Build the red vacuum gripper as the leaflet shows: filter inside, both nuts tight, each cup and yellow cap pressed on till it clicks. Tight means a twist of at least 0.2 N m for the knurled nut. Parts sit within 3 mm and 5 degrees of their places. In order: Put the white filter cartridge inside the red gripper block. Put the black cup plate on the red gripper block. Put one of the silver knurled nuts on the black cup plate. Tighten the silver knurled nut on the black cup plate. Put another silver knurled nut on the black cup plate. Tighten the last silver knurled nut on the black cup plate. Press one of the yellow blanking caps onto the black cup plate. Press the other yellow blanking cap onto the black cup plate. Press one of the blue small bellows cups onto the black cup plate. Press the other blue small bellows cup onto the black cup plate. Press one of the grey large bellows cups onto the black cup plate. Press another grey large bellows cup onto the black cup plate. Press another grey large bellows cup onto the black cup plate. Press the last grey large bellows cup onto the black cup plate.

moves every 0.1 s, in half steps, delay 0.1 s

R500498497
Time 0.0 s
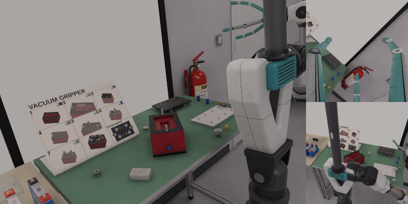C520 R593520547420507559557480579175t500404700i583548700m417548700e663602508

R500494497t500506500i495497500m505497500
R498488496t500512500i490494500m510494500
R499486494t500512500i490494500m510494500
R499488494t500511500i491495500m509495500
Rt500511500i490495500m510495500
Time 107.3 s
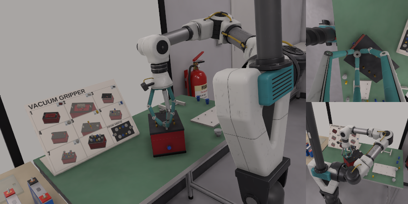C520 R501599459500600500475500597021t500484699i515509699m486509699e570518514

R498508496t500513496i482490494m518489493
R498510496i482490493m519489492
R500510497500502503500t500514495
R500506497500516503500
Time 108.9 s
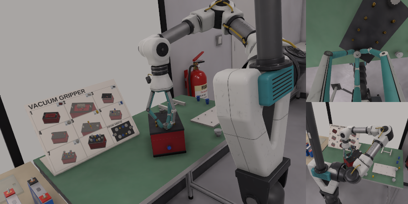C520 R501601459500600500599500490019t500485698i514509699m487509699e571505509

R500500497500642500500e508456478
R500500497500642500500
R500500497500642500500
R500500497500640500500t500519494i474487489m526483488e505456471
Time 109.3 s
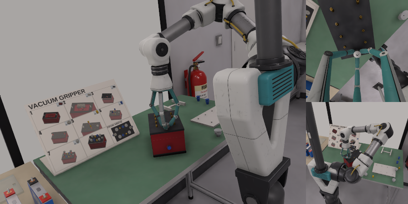C520 R501601460500600500561500421019t500485698i515508699m487509699e571498505

R500500497500640500500
R500500497500640500500t500517495i476488491m523485490
R500500497500640500500t500519494i474487489m525484489e502452463
R500500497500640500500
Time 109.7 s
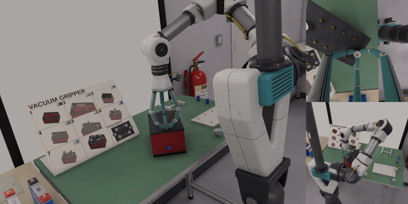C520 R501601460500600500486500401019t500484699i515508699m487508699e571490498

R500500497500634500500
R500500497500596500500
R500500497500554500500
hold
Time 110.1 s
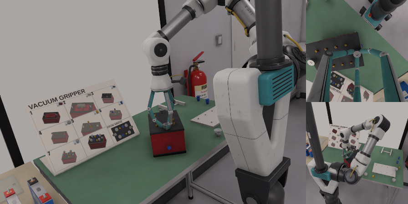C520 R501601460500600500433500426019t500484699i514508699m487508699e570483493

hold
hold
hold
Rt500510497i487493495m513492495
R498498496500494500500t500499500i500500501m500500501
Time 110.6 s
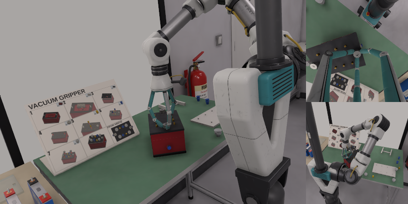C520 R501601460500600500430500428019t500484699i515508699m487508699e570483492

R498498496500470500500i501500500m499500500
R498498496500440500500t500499500i501501500m499501500
R500498497500406500500t500499499i501501499m499501499
R500498497500382500500t500498500i502501500m498502500e507546542
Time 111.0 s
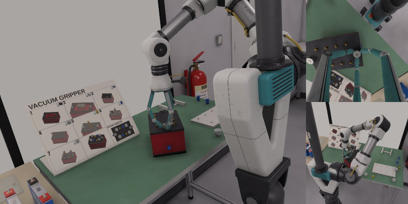C520 R500601460500600500452500412025t500481699i517510699m485509699e571486495

R500498497500366500500t500497500i503502500m497502500
R500498497500360500500i502501500m497502500
R500498497502358501500t500498500m497501500e504552539
R500498497502358501500t500499500i501500500m498501500
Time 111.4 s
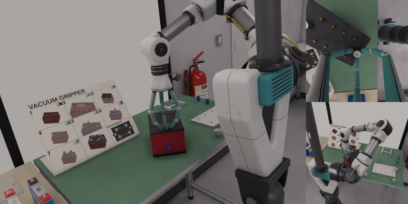C520 R500601460500600499528499404031t500478699i519511699m481511699e571495502

R500498497502356501500e502546532
R500498497500356500500t500499500
R500500497500356500500
R500500497502358501500e502548527
